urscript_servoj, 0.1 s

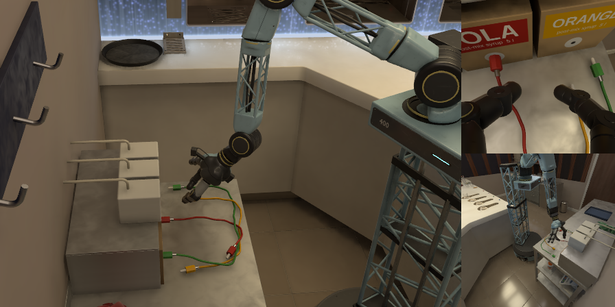R joints 50 63 13 117 11 -38 70, 601 -424 969, 48 -40 -78, -63 -78 1, 42, tips 0 -34 176, 30 125 157, 0 31 178, -30 123 159. Torso joints 809. Base. Camera 1281 847 2105, -45 -69 -56, -85 52 4
servoj([0.8663, 1.1026, 0.2311, 2.0367, 0.1973, -0.6704, 1.2207])
rq_move(184)
set_thumb([0.000, -0.034, 0.176])
set_index([0.030, 0.125, 0.157])
set_middle([0.000, 0.031, 0.178])
set_ring([-0.030, 0.123, 0.159])
set_torso([0.809])
set_base([0.000, 0.000, 0.0000])

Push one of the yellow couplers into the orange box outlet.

servoj([0.9516, 1.1166, 0.2262, 2.0328, 0.1236, -0.6734, 1.2363])
rq_move(185)
set_index([0.030, 0.126, 0.156])
set_ring([-0.030, 0.126, 0.156])
set_base([0.000, 0.000, -0.0004])
